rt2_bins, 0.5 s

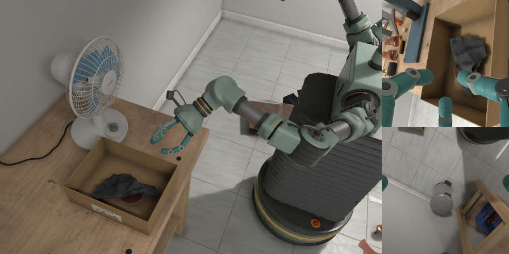R 501 -147 353, 0 0 -100, 0 100 0, 142, tips 0 -82 147, 71 41 147, -71 41 147. L 609 626 190, 53 66 -53, 54 -74 -39, 35, tips 0 25 147, 22 -13 147, -23 -13 147. Camera 344 1147 939, 21 -62 -75, -92 -38 6

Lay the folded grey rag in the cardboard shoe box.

0 128 128 128 128 128 128 0 128 128 128 128 128 128 128 128 128 126 123 130 129 127 127 191 128 128 128 128 128 128 128 128 128
